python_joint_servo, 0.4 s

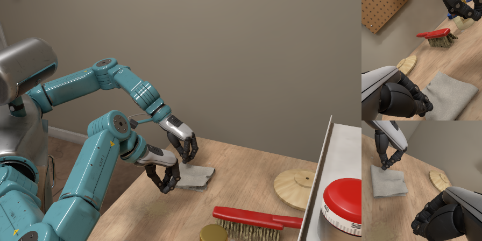R joints 140 74 -92 134 84 -86 60, 470 -281 91, 0 0 -100, 100 0 0, 0, tips 14 47 123, 22 51 125, 6 51 124. L joints 119 8 -91 88 72 -54 42, 581 -124 45, 11 -12 -99, -67 72 -16, 0, tips 13 -51 123, 22 -46 124, 3 -49 126. Torso joints 133. Camera 330 -939 642, 25 84 -48, 95 -31 -5
right.servo_j([2.439, 1.291, -1.606, 2.341, 1.470, -1.503, 1.048])
right.gripper.move(0.000)
right.move_thumb(0.014, 0.047, 0.123)
right.move_index(0.022, 0.051, 0.125)
right.move_middle(0.006, 0.051, 0.124)
left.servo_j([2.081, 0.140, -1.582, 1.538, 1.259, -0.936, 0.739])
left.gripper.move(0.000)
left.move_thumb(0.013, -0.051, 0.123)
left.move_index(0.022, -0.046, 0.124)
left.move_middle(0.003, -0.049, 0.126)
torso.move(0.133)

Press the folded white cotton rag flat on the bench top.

right.servo_j([2.431, 1.292, -1.612, 2.343, 1.461, -1.497, 1.050])
right.move_thumb(0.020, 0.079, 0.104)
right.move_index(0.019, 0.028, 0.113)
right.move_middle(0.005, 0.041, 0.119)
left.servo_j([2.072, -0.036, -1.578, 1.321, 1.284, -0.926, 0.689])
left.move_thumb(0.016, -0.050, 0.122)
left.move_index(0.021, -0.045, 0.124)
left.move_middle(0.004, -0.048, 0.125)
torso.move(0.136)
